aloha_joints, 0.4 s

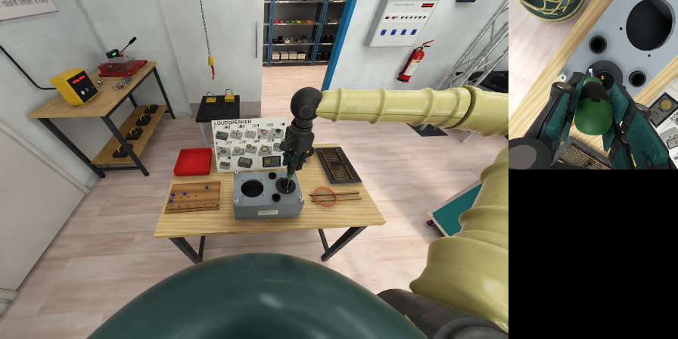R joints 111 56 76 130 -79 -85 -39, 552 -187 321, 0 0 -100, 93 36 0, 31. Torso joints 749. Base. Head -5 48. Camera 129 -8 776, 67 -6 -74, -9 -100 0
[1.945, 0.974, 1.321, 2.272, -1.371, -1.488, -0.674, 0.27, 0.749, 0.000, 0.000, 0.000, -0.087, 0.838]

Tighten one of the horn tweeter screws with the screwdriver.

[1.903, 0.987, 1.368, 2.279, -1.383, -1.513, -1.513, 0.00, 0.750, 0.000, 0.000, 0.000, -0.086, 0.838]
